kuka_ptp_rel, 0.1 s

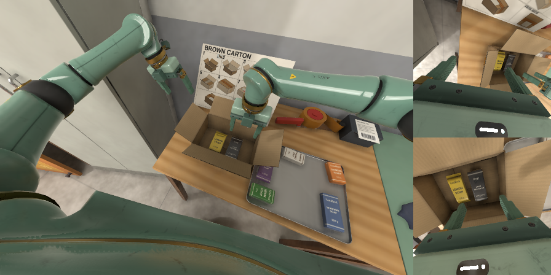R joints 93 17 -97 93 -125 99 54, 466 -37 166, 0 0 -100, -14 -99 0, 76. L joints 73 44 -57 83 119 -106 -122, 562 239 216, 9 -36 -93, -18 -92 34, 110. Torso joints 339. Base. Camera 135 18 583, 54 14 -83, 25 -97 0

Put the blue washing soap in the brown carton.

R: PTP_REL {A1 0.61, A2 3.95, A3 -0.15, A4 4.54, A5 -0.17, A6 0.07, A7 0.12}
L: PTP_REL {A1 -0.03, A2 0.03, A3 0.03, A4 -0.03, A5 0.02, A6 0.01, A7 -0.07}
